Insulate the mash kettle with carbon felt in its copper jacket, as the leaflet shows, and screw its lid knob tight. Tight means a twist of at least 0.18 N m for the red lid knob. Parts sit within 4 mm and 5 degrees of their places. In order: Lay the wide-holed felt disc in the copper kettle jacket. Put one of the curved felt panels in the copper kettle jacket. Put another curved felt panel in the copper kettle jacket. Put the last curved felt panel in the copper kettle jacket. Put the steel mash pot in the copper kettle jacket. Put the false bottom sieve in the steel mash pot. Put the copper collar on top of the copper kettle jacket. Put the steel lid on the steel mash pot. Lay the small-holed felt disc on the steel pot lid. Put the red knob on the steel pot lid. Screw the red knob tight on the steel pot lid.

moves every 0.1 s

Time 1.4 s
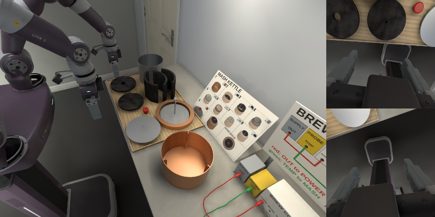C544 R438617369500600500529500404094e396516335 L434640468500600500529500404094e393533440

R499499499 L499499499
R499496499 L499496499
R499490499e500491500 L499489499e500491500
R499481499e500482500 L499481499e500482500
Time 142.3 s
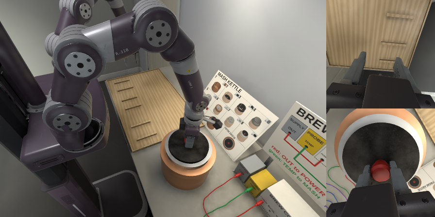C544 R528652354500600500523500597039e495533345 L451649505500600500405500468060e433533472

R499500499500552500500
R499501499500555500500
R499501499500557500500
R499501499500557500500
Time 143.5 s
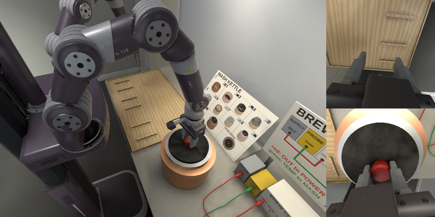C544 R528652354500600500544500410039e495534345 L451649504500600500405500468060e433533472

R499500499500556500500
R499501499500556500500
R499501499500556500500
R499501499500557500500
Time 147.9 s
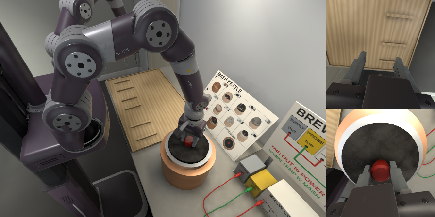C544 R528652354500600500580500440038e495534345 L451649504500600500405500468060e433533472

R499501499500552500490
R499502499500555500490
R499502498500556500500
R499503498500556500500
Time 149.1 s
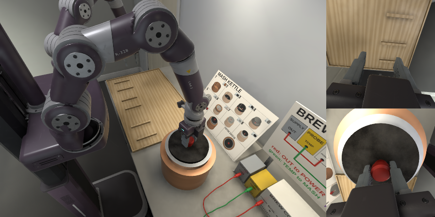C544 R528652354500600500420500440038e496534345 L451649504500600500405500468060e433533473

R499505499500528500500
R499505499500528500500
R499505499500527500500
R499505499500527500500
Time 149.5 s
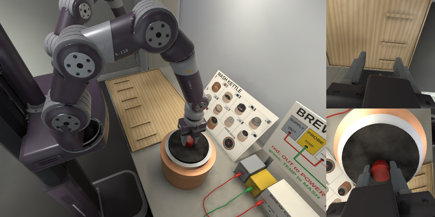C544 R528652354500600500403500476038e496534345 L451649504500600500405500468060e433533473

R499505499500527500500
R499505499500528500500
R499505499500528500500
R499505499500527500500
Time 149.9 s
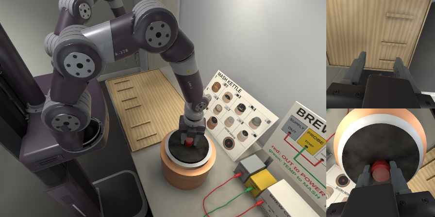C544 R528652354500600500402500520038e496534345 L451649505500600500405500468060e433533473

R500500499500495500500
R500500499500484500500
hold
hold
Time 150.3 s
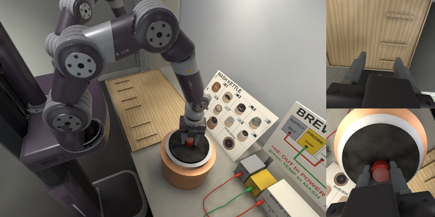C544 R528652354500600500401500511038e495534345 L451649505500600500405500468060e433533472

hold
R499499499500500500521
R499498499
hold
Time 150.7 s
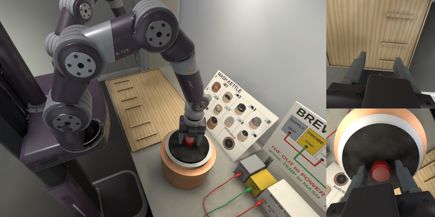C544 R528652354500600500401500511059e495534345 L451649505500600500405500468060e433533472

R499497499
hold
R500496499
R500489499
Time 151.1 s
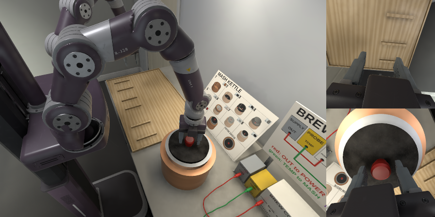C544 R528650354500600500401500511059e495533345 L451649505500600500405500468060e433533472

R498479498
R493466497
R487458496
R472464492
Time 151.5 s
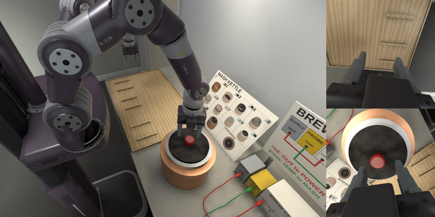C544 R525636353501600500401501511059e487524343 L451649505500600500405500468060e433533472

R458475487
R452485485
R454490485
R465494488
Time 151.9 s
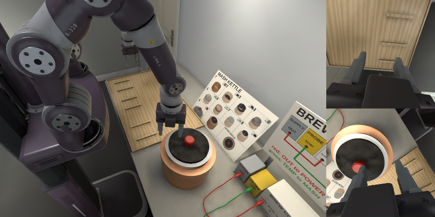C544 R508630349501600500401501511059e472514339 L451649504500600500405500468060e433533472

R477496492
R488499495
R495500498
hold
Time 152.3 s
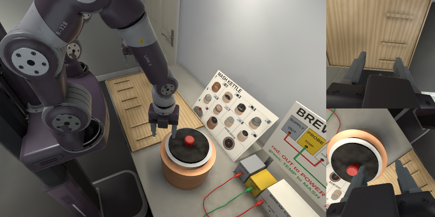C544 R502630347500600500401500511059e468512338 L451649505500600500405500468060e433533472

hold
hold
hold
hold
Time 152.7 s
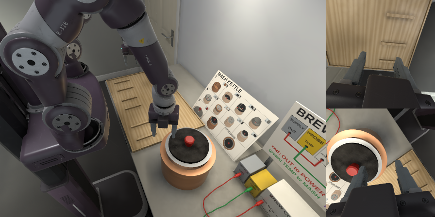C544 R502630347500600500401500511059e468512338 L451649505500600500405500468060e433533472

hold
hold
hold
hold
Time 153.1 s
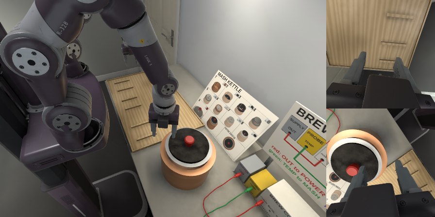C544 R502630347500600500401500511059e468512338 L451649505500600500405500468060e433533472

hold
hold
hold
hold
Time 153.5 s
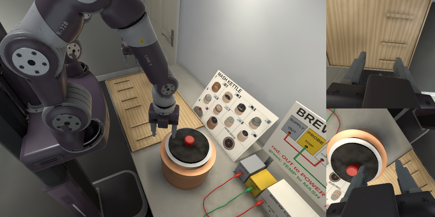C544 R502630347500600500401500511059e468512338 L451649505500600500405500468060e433533472

done
